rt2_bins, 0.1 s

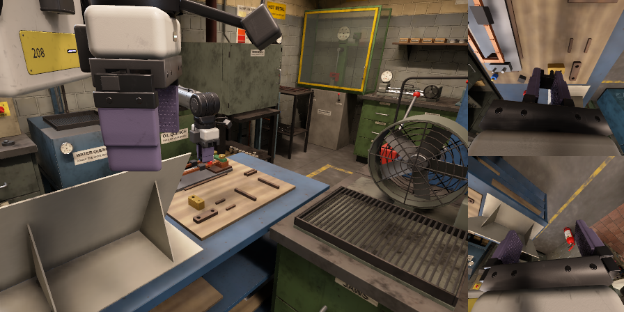R 347 -357 428, 0 0 -100, 0 -100 0, 94. L 366 264 161, 0 0 -100, 53 -85 0, 22. Base. Camera 411 -615 510, 5 93 -37, 100 -5 3

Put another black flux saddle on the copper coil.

0 128 128 128 128 128 128 0 127 130 127 128 128 128 212 128 128 128
